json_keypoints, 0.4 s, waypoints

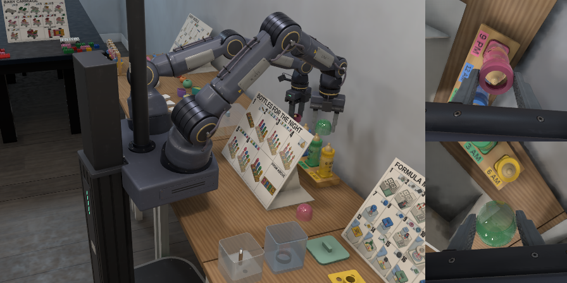R 568 -202 250, 0 0 -100, 72 -70 0, 55. L 670 66 159, 0 0 -100, 97 23 0, 48. Base. Camera -496 -1265 954, 44 76 -47, 87 -49 3
{"right": {"points": [568.0, -202.0, 370.5, 541.0, -175.7, 250.5, 594.8, -228.1, 250.4]}, "left": {"points": [670.5, 65.8, 278.8, 703.3, 73.6, 158.7, 637.1, 58.0, 158.9]}, "base": [0.0, 0.0, 0.000]}

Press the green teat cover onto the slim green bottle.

{"right": {"points": [566.8, -201.8, 371.2, 542.8, -178.4, 251.2, 590.9, -225.2, 251.2]}, "left": {"points": [670.1, 65.3, 255.8, 699.2, 72.1, 135.7, 640.7, 58.3, 135.8]}, "base": [-0.1, 0.0, 0.000]}
